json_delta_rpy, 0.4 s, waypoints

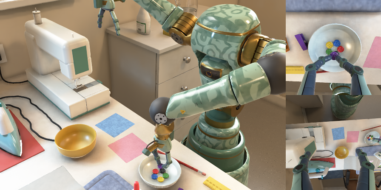R 370 -210 329, 0 0 -100, 0 100 0, 83, tips 0 -48 97, 0 47 97. L 447 103 51, 0 0 -100, 0 -100 0, 6, tips 0 9 96, 0 -8 97. Camera 837 467 597, -57 -63 -53, -74 67 0

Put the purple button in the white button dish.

{"right": {"position": {"x": 0.3, "y": 0.2, "z": -0.1}, "grip": 0.60, "thumb": {"thumb_x": 0.0, "thumb_y": 16.1, "thumb_z": 0.0}, "index": {"index_x": 0.0, "index_y": -20.2, "index_z": -0.1}}, "left": {"position": {"x": 2.1, "y": -1.0, "z": -24.6}, "grip": 0.00, "thumb": {"thumb_x": 0.0, "thumb_y": -7.9, "thumb_z": -3.3}, "index": {"index_x": 0.0, "index_y": 11.7, "index_z": -5.2}}}
